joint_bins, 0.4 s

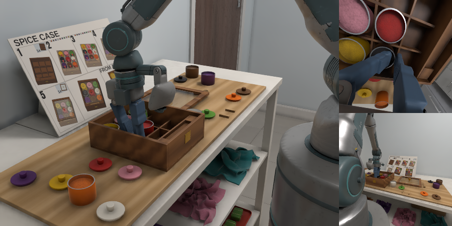R joints -36 31 108 4 48 -70, 421 300 859, -13 -2 -99, -97 -23 13, 12. Torso joints 107. Base. Camera -175 806 1270, 63 -66 -41, -72 -69 0

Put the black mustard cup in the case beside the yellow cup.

128 120 126 127 138 128 37 128 128 128 128
